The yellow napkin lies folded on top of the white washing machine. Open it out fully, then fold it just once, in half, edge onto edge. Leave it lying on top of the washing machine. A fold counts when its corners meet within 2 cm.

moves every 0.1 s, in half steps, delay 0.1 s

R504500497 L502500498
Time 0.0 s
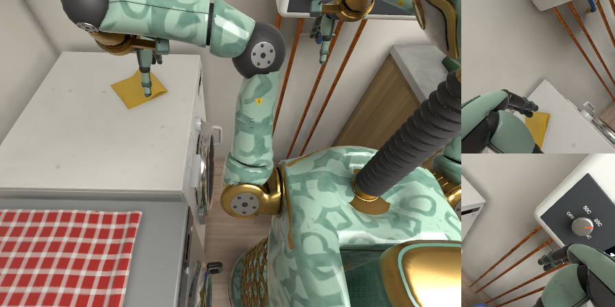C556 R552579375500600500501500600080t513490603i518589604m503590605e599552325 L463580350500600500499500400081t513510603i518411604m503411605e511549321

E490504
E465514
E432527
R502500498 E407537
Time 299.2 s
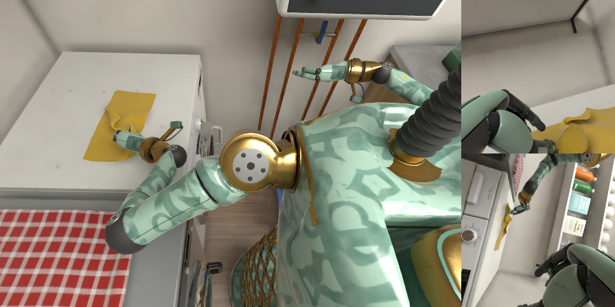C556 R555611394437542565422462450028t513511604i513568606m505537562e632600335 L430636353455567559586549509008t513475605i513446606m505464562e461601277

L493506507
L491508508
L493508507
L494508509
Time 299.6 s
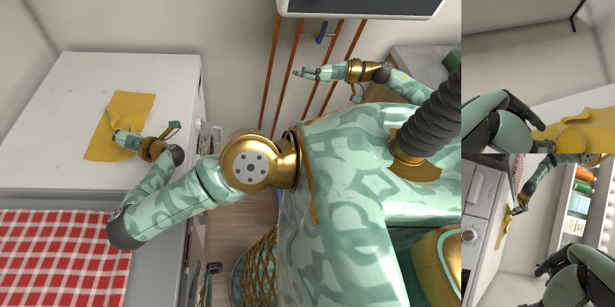C556 R555612394437542565422462450028t513511604i513568606m505537562e632600335 L428637355455567559586550509008t513475605i513446606m505464562e461602279

L495508508
L497504509
L497504509
L497502509
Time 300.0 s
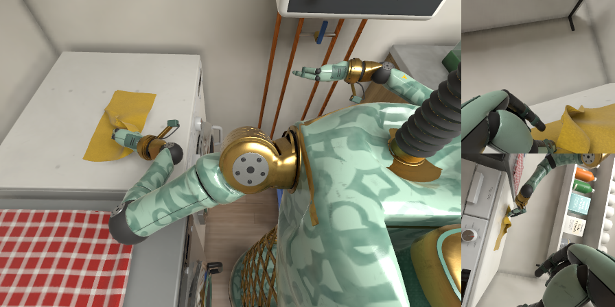C556 R555611394437542565422462450028t513511604i513568606m505537562e632600335 L427639358455567559586550509008t513475605i513446606m505464562e461603282

L497500509
hold
hold
hold
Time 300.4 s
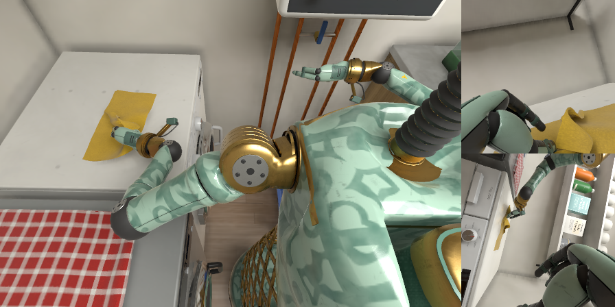C556 R555611394437542565422462450028t513511604i513568606m505537562e632600335 L426639359455567559586550509008t513475605i513446606m505463562e461603283

hold
hold
L501488494t500504500i500496500
L503480493t500505500i500495500
L503482491498506504500
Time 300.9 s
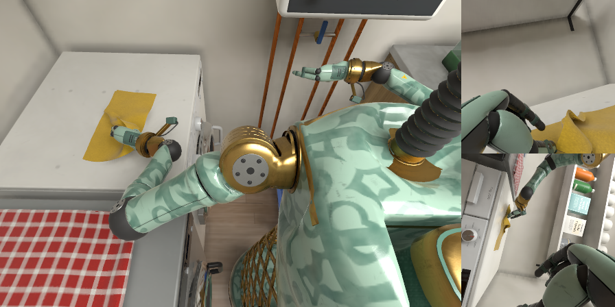C556 R555612394437542565422462450028t513511604i513568606m505537562e632600335 L426637359456567559586549509012t513478605i513443606m505464562e460602282

L501486490497514507500
L500492493495522510500e495482482
L499496496494526513500
L498498494494530513500
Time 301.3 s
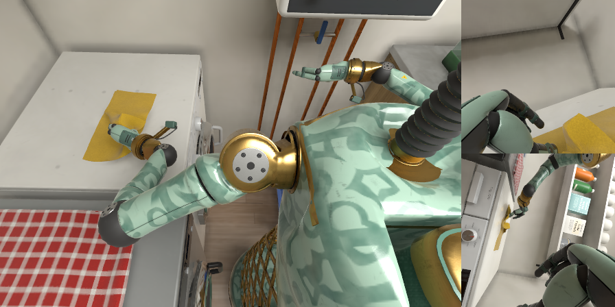C556 R555611394437542565422462450028t513511604i513568606m505537562e632600335 L426636358460566563583556494015t513480605i513441606m505464562e459597278

L498496494493532514500
L499496496493530514500
L499498496493530514500
L499498496493532514500
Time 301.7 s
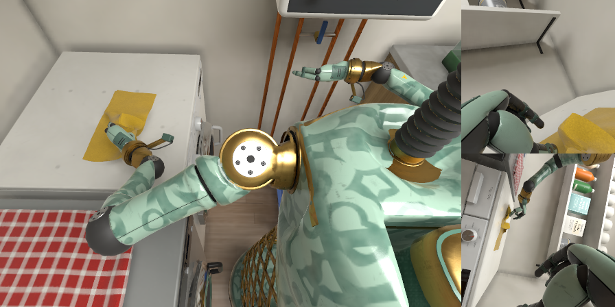C556 R555611394437542565422462450028t513511604i513568606m505537562e632600335 L426635357468566568573563472015t513480605i513441606m505464562e458592274

L499498496494532513500
L499498496495530515500
L498498494494530516500
L498496494493530514500
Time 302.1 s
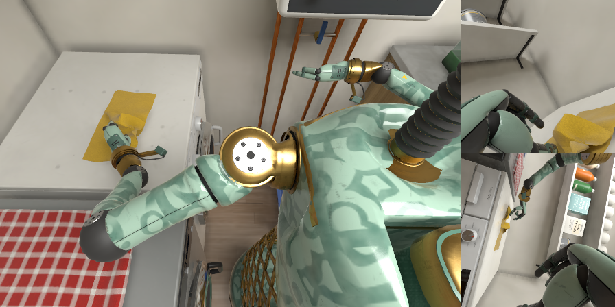C556 R555611394437542565422462450028t513511604i513568606m505537562e632600335 L426635357478567571556568454015t513480605i513441606m505464562e458590272

L499498496493530514500
L499498496493530514500
L499496496493530514500
L499496496493532514500
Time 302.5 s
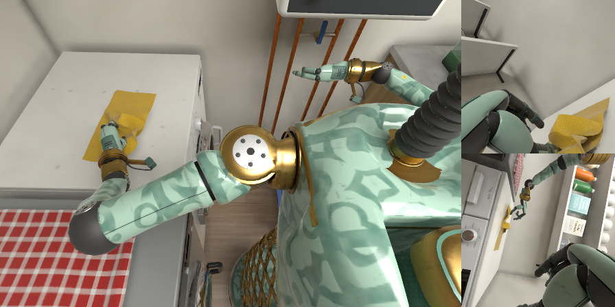C556 R555611394437542565422462450028t513511604i513568606m505537562e632600335 L425635356487569571537570439015t513480605i513441606m505464562e456584275

L501498497494532513500
L501498497494530513500
L501498497493530514500
L499496496493530514500
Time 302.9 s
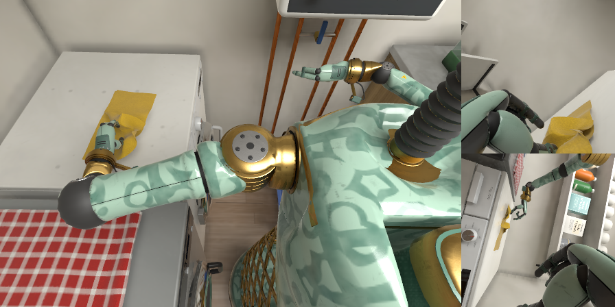C556 R555611394437542565422462450028t513511604i513568606m505537562e632600335 L425635356496572569513569429015t513480605i513441606m505464562e453580283

L499496496494528513500
L501496497495518508500
hold
hold
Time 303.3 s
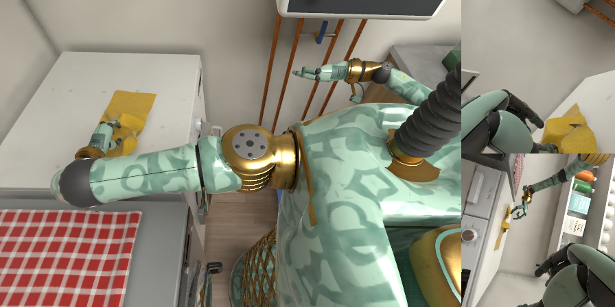C556 R555612394437542565422462450028t513511604i513568606m505537562e632600335 L425635355501575566499566425015t513480605i513441606m505464562e452579288

hold
hold
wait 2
L506496498
hold
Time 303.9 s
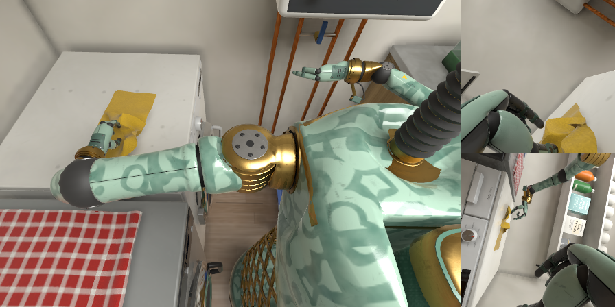C556 R555612394437542565422462450028t513511604i513568606m505537562e632600335 L425635356501575567499567425015t513480605i513441606m505464562e452579288

hold
hold
L507490503489492498500
L509478511479486497500
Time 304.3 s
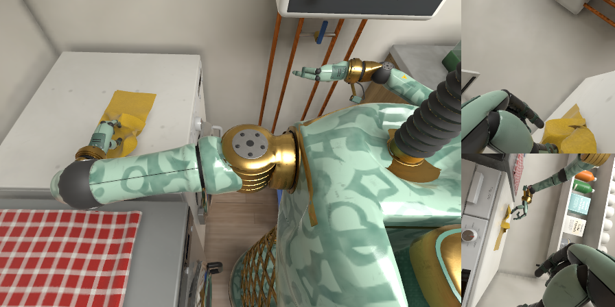C556 R555612394437542565422462450028t513511604i513568606m505537562e632600335 L425634356500577564502564423015t513480605i513441606m505464562e452578285

L510470515474482500500
L511470517471480500500
L510474520472480497500
L507482522472480494500
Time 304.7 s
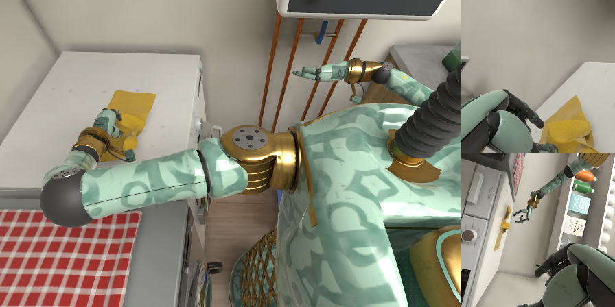C556 R555611394437542565422462450028t513511604i513568606m505537562e632600335 L427629359494589546514546413015t513480605i513441606m505463562e453571280

L506490520476478492500
L505492518477478491500
L505494516481480489500
L506498513482482488500
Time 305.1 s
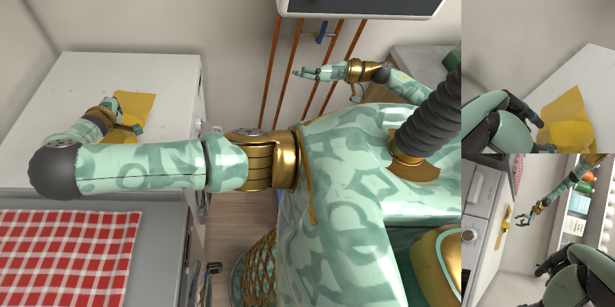C556 R555612394437542565422462450028t513511604i513568606m505537562e632600335 L427627363494596528531529409015t513480605i513441606m505463562e453562287

L506498513483482489500
L504500514483482492500
L504500514482482490500
L504500514481482489500
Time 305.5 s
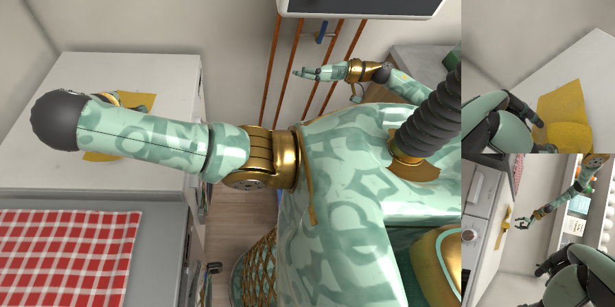C556 R555611394437542565422462450028t513511604i513568606m505537562e632600335 L428627366499599514546513412015t513480605i513441606m505464562e456552301

L506502517481482489500
L510504520481480489500
L511504521478480488500
L512504523476480485500e566526602
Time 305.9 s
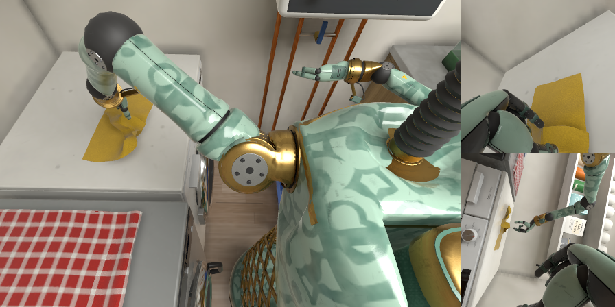C556 R555612394437542565422462450028t513511604i513568606m505537562e632600334 L429628371507600500559495419015t513480605i513441606m505463562e471546328

L511506521476480485500e532536556
L505504516477476486500e509538532
L501502516477474486500e506546527
L502502513479478490500e502550525
